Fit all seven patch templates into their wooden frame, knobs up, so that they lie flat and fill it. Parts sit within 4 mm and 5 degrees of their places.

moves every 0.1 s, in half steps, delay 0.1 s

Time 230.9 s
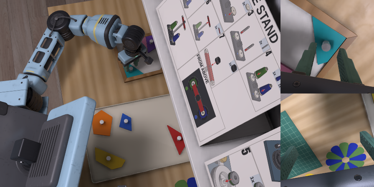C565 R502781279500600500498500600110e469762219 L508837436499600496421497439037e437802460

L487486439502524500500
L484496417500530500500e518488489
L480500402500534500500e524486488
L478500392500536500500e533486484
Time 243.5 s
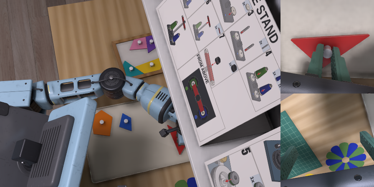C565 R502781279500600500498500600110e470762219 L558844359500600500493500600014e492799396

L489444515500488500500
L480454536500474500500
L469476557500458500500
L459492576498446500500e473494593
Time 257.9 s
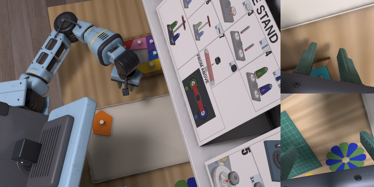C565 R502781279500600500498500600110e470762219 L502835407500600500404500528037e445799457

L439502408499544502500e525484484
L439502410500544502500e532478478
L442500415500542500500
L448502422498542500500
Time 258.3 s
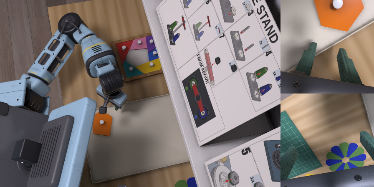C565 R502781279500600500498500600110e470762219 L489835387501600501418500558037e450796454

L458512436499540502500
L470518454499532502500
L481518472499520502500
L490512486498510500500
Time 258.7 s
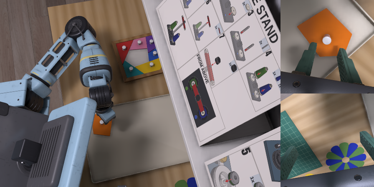C565 R502781279500600500498500600110e470762219 L481837376500600500435500576037e458794448

L497506497
L500502500500502500500
hold
hold
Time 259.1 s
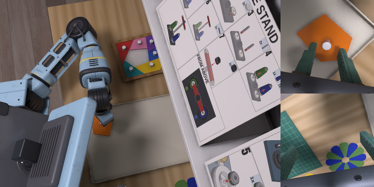C565 R502781279500600500498500600110e470762219 L480838374500600500439500579037e459794448

hold
L500516498
L500530498
L500532498
L502524500
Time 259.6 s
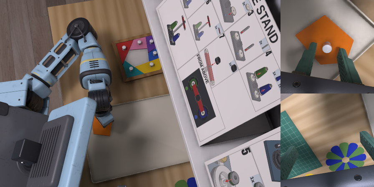C565 R502781279500600500498500600110e470762219 L480841374500600500439500579037e459796448

L500514500
hold
hold
hold
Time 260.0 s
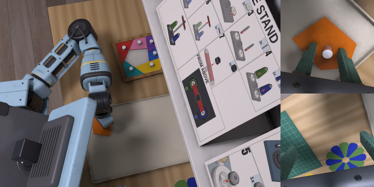C565 R502781279500600500498500600110e470762219 L480845374500600500439500579037e459797448

L500500500500500500463
hold
hold
hold
hold
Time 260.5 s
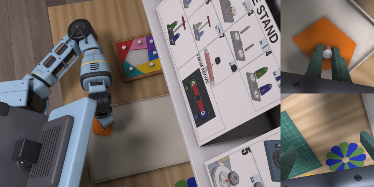C565 R502781279500600500498500600110e470762219 L480845374500600500439500579015e459797448

hold
L500488500
L500468500
L503450505500496500500e492474500
L508444515500488500500e484470504
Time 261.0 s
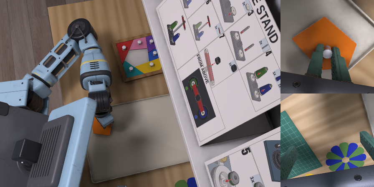C565 R502781279500600500498500600110e470762219 L480842374500600500438500579015e459796448

L514454532500476500500
L523474552500460500500
L534492572500450500500
L541500585500446500500
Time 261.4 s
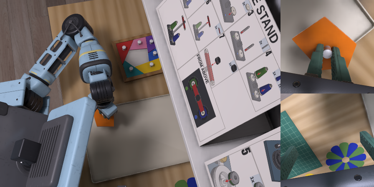C565 R502781279500600500498500600110e470762219 L483833381500600500425500566015e454793451

L541502593500444500500
L542500595502444500500
L543500592502444500500
L545500592500444500500
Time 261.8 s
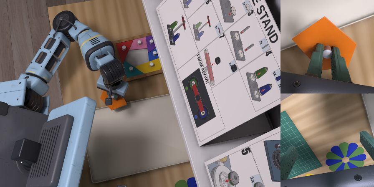C565 R502781279500600500498500600110e470762219 L492833400500600499405500530015e443798457

L543500592500444500500e476506510
L541498593502444500500e481502507
L541498593502446500500e489502505
L543500594502444500500
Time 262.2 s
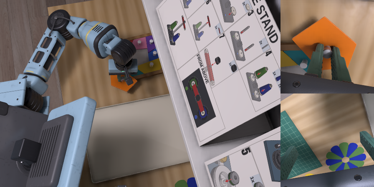C565 R502781279500600500498500600110e470762219 L501833420500600499401499488015e438800460

L545500592502444500500
L544500590502444500500
L540500581502446500500
L533504568501448498500
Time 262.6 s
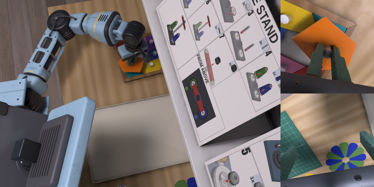C565 R502781279500600500498500600110e470762219 L510833441499600499414499448015e439800460

L524516550501456498500
L517534529502470500500
L510542514502484500500
L505536505
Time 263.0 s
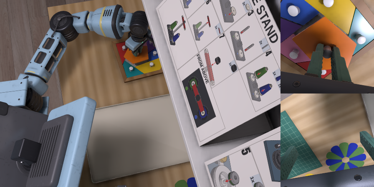C565 R502781279500600500498500600110e470762219 L515836452500600500435500424015e441801459

Re500500502 L502520501500498500500e496498501
L500508498
L500500498
hold
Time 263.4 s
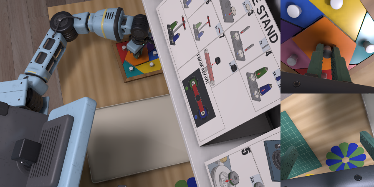C565 R502781279500600500498500600110e470762219 L515842453500600500438500422015e440802459

hold
L502502500
L502506500
L500512500
L498514500
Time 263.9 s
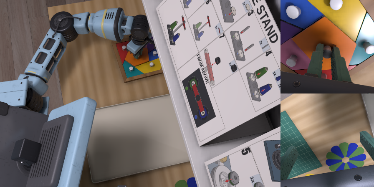C565 R502781279500600500498500600110e470762219 L516842453500600500438500422015e440802459

hold
L500502500
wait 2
L500502500500500500523
hold
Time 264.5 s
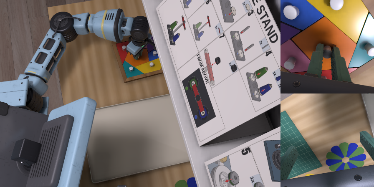C565 R502781279500600500498500600110e470762219 L515844453500600500438500422015e440803460

hold
hold
L500490502
L500472502
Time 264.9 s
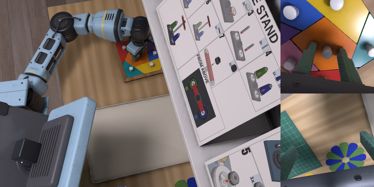C565 R502781279500600500498500600110e470762219 L515844453500600500438500422038e440803460

L499448496
L498428490
L497416480
L492414465
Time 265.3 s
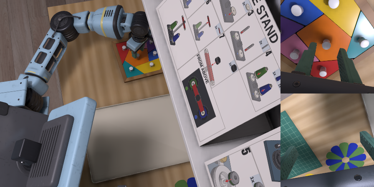C565 R502781279500600500498500600110e470762219 L515836453500600500438500422038e441800459

L488418449e512468489
L485430440e510470489
L488448443e510474489
L492468457e508484492
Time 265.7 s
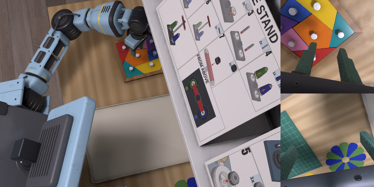C565 R502780279500600500498500600110e469761219 L513817442500600500438500422038e444794456

L496482474e505490495
L499492488e501496498
L500498498e500498498
hold
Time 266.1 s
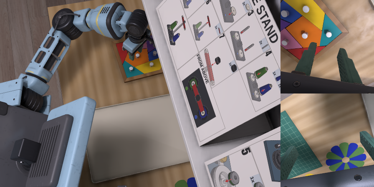C565 R502781279500600500498500600110e469762219 L512812436500600500438500422038e446791455

hold
hold
hold
hold
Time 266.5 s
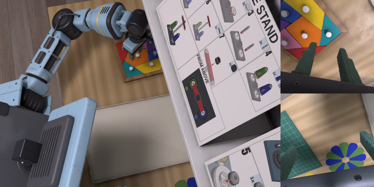C565 R502780279500600500498500600110e470762219 L512812436500600500438500422038e445791455

hold
hold
hold
hold
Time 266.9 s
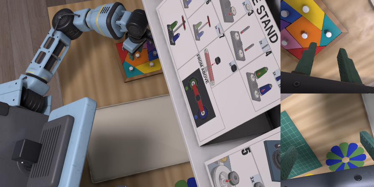C565 R502781279500600500498500600110e470762219 L512812436500600500438500422038e445791455

hold
hold
hold
hold
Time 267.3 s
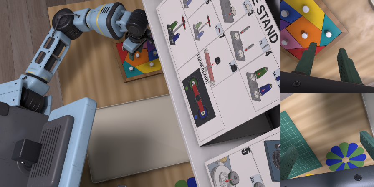C565 R502781279500600500498500600110e470762219 L512812436500600500438500422038e445791455

done
